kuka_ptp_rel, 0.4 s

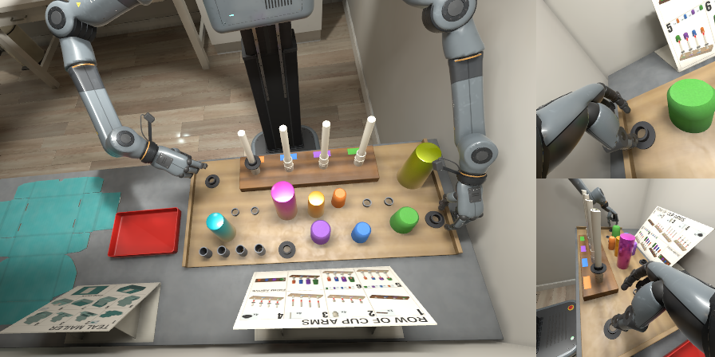R joints 0 80 -37 96 -54 48 123, 382 -279 186, -34 27 -90, 68 73 -4, 32, tips 17 13 124, 26 79 125, 6 43 74, -13 40 66. L joints 40 58 -88 45 -7 13 116, 621 459 70, 3 -15 -99, -100 -9 -1, 25, tips 17 -18 124, 26 -75 125, 6 -44 75, -13 -40 67. Torso joints 820. Base. Camera 848 23 948, -44 -9 -89, 9 99 -14

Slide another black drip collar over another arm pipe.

R: PTP_REL {A1 0.23, A2 -11.20, A3 -4.61, A4 -11.18, A5 -1.52, A6 -4.83, A7 -5.05}
R: GRIP(31.9)
L: PTP_REL {A1 0.01, A2 0.08, A3 -0.01, A4 0.14, A5 -0.01, A6 -0.06, A7 0.01}
L: GRIP(25.6)
